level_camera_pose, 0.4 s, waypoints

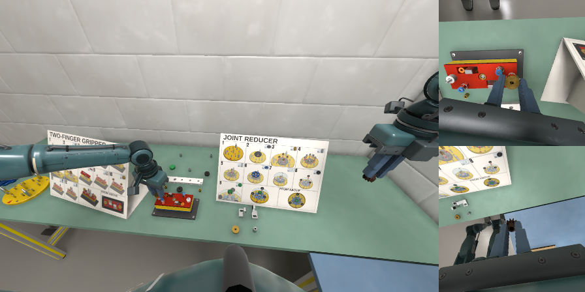R 380 270 243, 1 100 -1, 100 -1 -9, 13. L -242 500 337, 0 100 0, -94 0 34, 26. Base. Head 5 38. Camera 597, 0 62 79, 100 0 0
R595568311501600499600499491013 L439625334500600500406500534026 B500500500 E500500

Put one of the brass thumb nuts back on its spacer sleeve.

R595568311501600499600499491000 L439625334499600500406500535041
